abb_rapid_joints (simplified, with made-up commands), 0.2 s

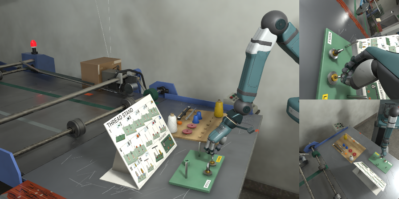R joints 1 38 132 -29 -24, 520 -10 86, 8 -25 -97, 95 30 0, 6, tips 16 36 124, 24 56 125, 7 57 125. Torso joints 803. Base. Camera 1010 1162 757, -17 -93 -32, -98 18 -2
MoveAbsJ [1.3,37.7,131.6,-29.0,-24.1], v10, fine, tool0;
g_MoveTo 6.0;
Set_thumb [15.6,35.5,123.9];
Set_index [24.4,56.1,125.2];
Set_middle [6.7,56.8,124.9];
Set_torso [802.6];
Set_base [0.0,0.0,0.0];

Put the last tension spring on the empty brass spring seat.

MoveAbsJ [1.2,41.3,130.6,-31.6,-24.0], v100, fine, tool0;
g_MoveTo 0.0;
Set_thumb [15.5,41.1,122.3];
Set_index [23.7,53.4,124.3];
Set_middle [6.6,54.1,123.7];
